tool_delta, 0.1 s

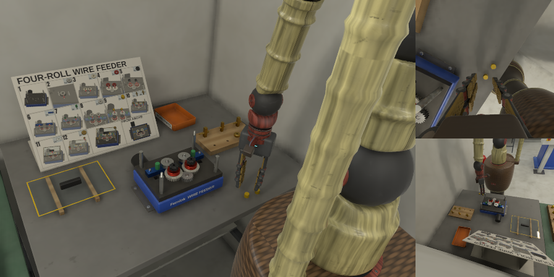R 179 665 749, 0 100 -1, 92 0 -39, 40. Base. Camera 726, 5 57 82, 100 -8 0

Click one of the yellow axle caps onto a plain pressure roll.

R501502510500501500500 B500500500
